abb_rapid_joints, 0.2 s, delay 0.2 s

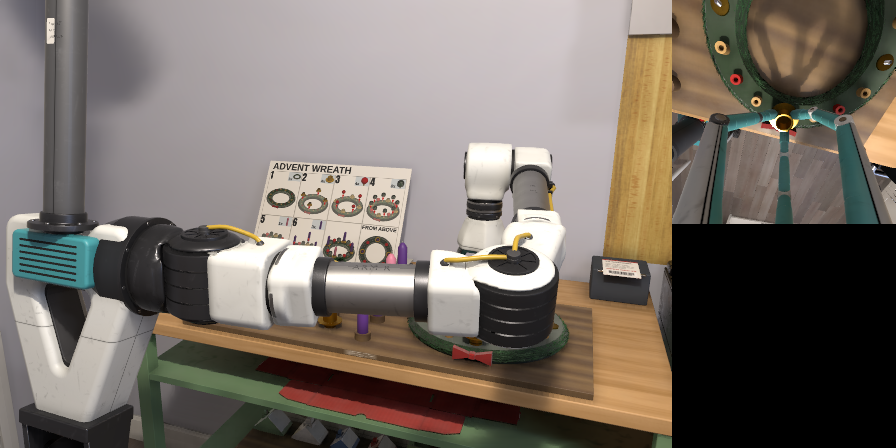R joints 99 85 -73 94 -89 106 -68, 464 -502 921, -1 0 -100, -22 -97 0, 23, tips 0 -18 199, 15 9 199, -15 10 199. Torso joints 224. Base. Camera -540 -656 1371, 89 38 -25, 39 -92 -1
MoveAbsJ [98.7,85.4,-73.5,94.2,-89.1,106.0,-68.2], vmax, fine, tool0;
g_MoveTo 23.3;
Set_thumb [0.0,-18.5,199.1];
Set_index [15.1,9.1,198.9];
Set_middle [-15.3,9.6,199.4];
Set_torso [224.0];
Set_base [0.0,0.0,0.0];

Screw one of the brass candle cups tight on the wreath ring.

MoveAbsJ [96.5,85.5,-71.0,94.4,-89.3,105.8,-8.9], vmax, fine, tool0;
g_MoveTo 8.6;
Set_thumb [0.0,-6.9,195.6];
Set_index [2.1,0.7,194.4];
Set_middle [-0.8,-0.9,193.9];
